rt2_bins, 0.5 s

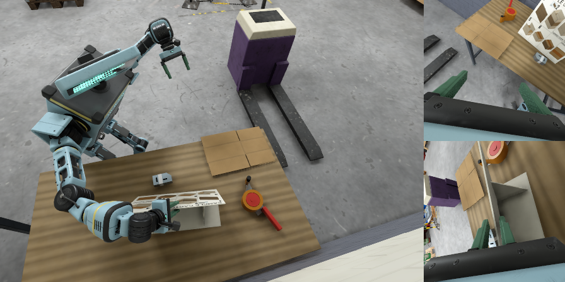R 652 -405 255, 27 59 -76, 32 -80 -51, 22. L 434 260 354, 52 -37 -77, -58 -82 0, 110. Base. Camera 805 -592 1115, -9 53 -84, 96 26 5

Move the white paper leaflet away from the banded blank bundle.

0 128 128 128 128 128 128 255 128 128 128 128 128 128 0 128 128 128
